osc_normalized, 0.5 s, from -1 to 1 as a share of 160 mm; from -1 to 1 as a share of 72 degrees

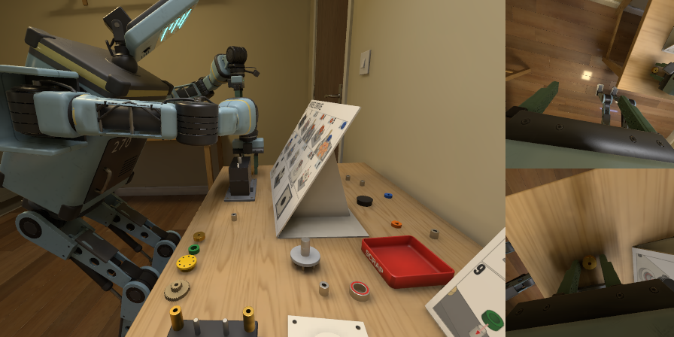R 501 83 17, 0 0 -100, 100 0 0, 36. L 448 363 248, 0 0 -100, 0 -100 0, 110. Base. Camera 570 -757 297, -6 95 -30, 100 5 -5

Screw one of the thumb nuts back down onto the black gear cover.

[0.000, 0.000, 0.000, 0.000, 0.000, 0.000, 0.69, 0.000, 0.000, 0.000, 0.000, 0.000, 0.000, -1.00, 0.000, 0.000, 0.000]
